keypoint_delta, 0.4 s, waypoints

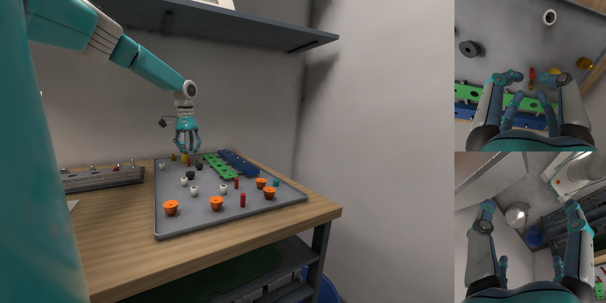R 401 71 7, 0 100 0, -64 0 77, 126, tips 0 -73 123, 72 0 123, 0 72 123, -72 0 123. L -150 164 639, 1 100 0, -99 1 13, 34, tips 0 24 123, 23 0 123, 0 -24 123, -24 0 123. Base. Head 50 15. Camera 1118, 0 26 97, 100 0 0

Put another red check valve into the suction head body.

R500500500500500500500500500t500500500i500500500m500500500 L501503499503500500494500501i500500500m500500500r500500500 B500500500
